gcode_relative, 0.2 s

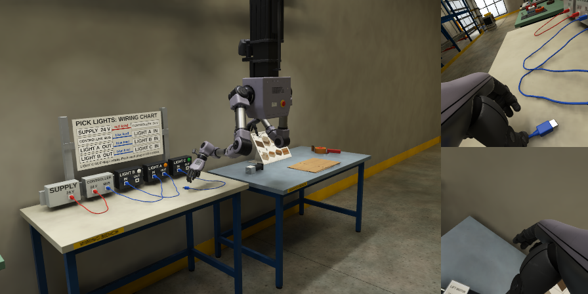R 384 -270 244, 0 0 -100, 100 0 0, 96, tips 15 -12 123, 26 105 124, 5 106 125, -16 106 122, -40 102 103. L 210 486 70, 24 11 -97, 41 -91 -1, 33, tips 15 -23 124, 23 -71 125, 5 -71 125, -11 -41 66, -27 -37 59. Base. Camera -1462 1745 677, 73 -66 -19, -68 -74 -3

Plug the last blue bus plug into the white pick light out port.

T2 G91 G1 X-0.4 Y5.9 Z-12.6 A-0.5 B0.2 C0.7 S32.9
